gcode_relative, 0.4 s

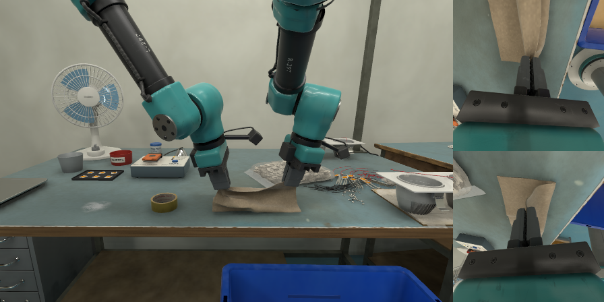R 772 -129 73, 3 25 -97, -67 -71 -21, 2. L 660 3 75, 30 -10 -95, -89 -40 -23, 3. Camera 223 -285 277, 82 52 -23, 53 -85 1

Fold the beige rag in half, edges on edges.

T1 G91 G1 X-17.5 Y-13.1 Z1.6 A3.7 B-4.7 C-0.8 S0.4
T2 G91 G1 X-19.9 Y-16.4 Z-3.9 A4.3 B-5.7 C-0.5 S4.7
